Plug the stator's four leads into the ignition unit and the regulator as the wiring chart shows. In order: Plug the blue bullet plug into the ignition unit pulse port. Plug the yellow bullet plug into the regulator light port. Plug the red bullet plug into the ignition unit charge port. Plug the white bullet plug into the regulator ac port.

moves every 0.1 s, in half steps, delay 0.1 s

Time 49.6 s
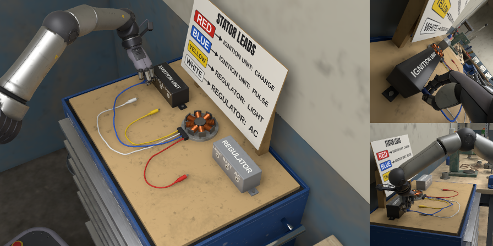C544 R469752561505600505549502413006t513532603i519550604m506550604r492536547e418676523

hold
Rt501518491i500492497
hold
hold
hold
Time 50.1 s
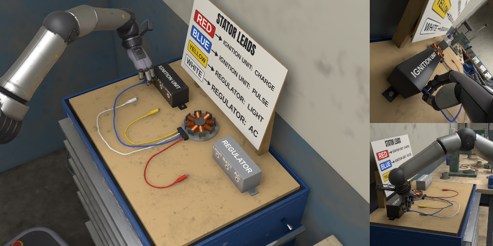C544 R469752561505600505549502413006t513532603i520550604m506550604r492536547e418677523

R499498502
hold
hold
hold
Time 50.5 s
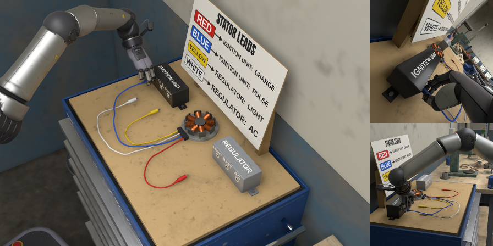C544 R470752561505600505549502413005t513532603i520550604m506550604r492536547e419677523

R499498502
hold
hold
hold
hold
R502498501
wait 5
Rt502517493m499489495
hold
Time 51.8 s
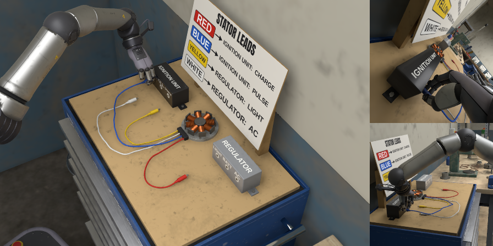C544 R470752561505600505549502413006t513532603i520550604m506550604r492536547e419677523

hold
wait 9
R500498500
hold
hold
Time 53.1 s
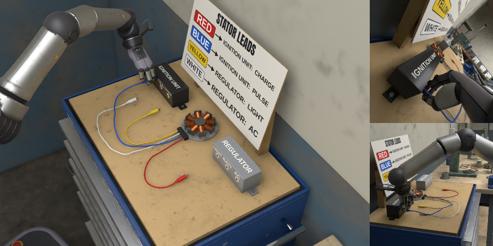C544 R470752561505600505549502413006t513531603i520550604m506550604r492536547e419677523

hold
hold
Rt502520491i498491497m499488494
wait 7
R500500500
hold
hold
hold
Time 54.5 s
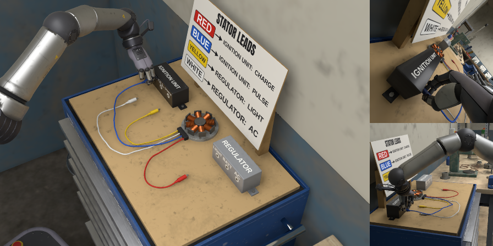C544 R470752561505600505549502413005t513531603i520550604m506549604r492536547e419677523

hold
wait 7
R500500500
hold
hold
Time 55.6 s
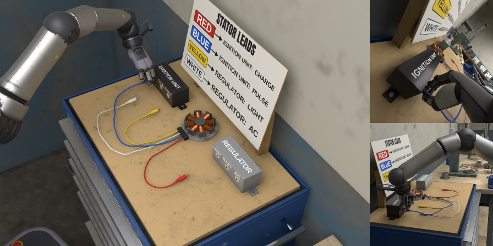C544 R470752561505600505549502413005t513531603i520550604m506549604r492536547e419677523

hold
R500500500
hold
hold
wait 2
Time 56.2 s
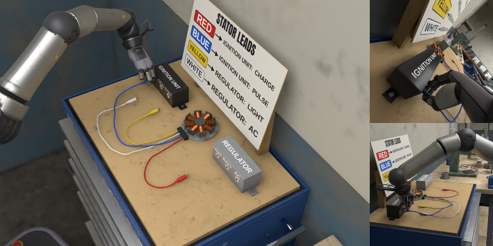C544 R470752561505600505549502413005t513531603i520549604m506549604r492536547e419677523

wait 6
R500498500t503520492
hold
R500496500
hold
hold
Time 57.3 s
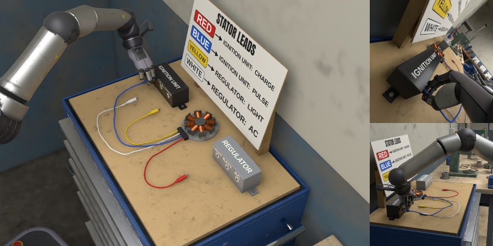C544 R470752561505600505549502413005t514531604i520549604m506549604r492536547e419677523

hold
hold
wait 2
R502498501
hold
